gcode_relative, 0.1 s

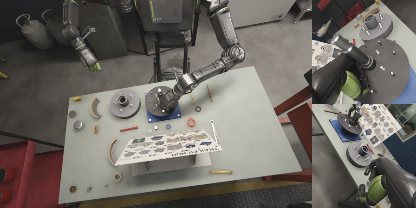R 321 -403 1014, 1 -1 -100, 77 64 0, 15, tips 17 26 106, 17 68 108, 6 44 74, -10 40 66, -21 39 60. L 496 14 919, -2 0 -100, -45 89 1, 0, tips 21 -36 105, 19 -57 106, 6 -44 69, -10 -40 61, -21 -40 55. Base. Camera 857 77 1761, -39 -14 -91, -9 99 -11

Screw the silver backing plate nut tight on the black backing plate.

T1 G91 G1 X0.0 Y0.0 Z0.0 A0.0 B0.0 C0.0 S14.2
T2 G91 G1 X0.3 Y0.2 Z-0.4 A0.1 B-0.1 C0.8 S0.0
T2 M100 (thumb) 0.1 3.7 1.7
T2 M100 (index) -1.5 -4.4 1.5
T2 M100 (middle) 0.0 0.0 2.2
T2 M100 (ring) 0.1 0.0 1.4
T2 M100 (little) -0.7 0.7 1.3
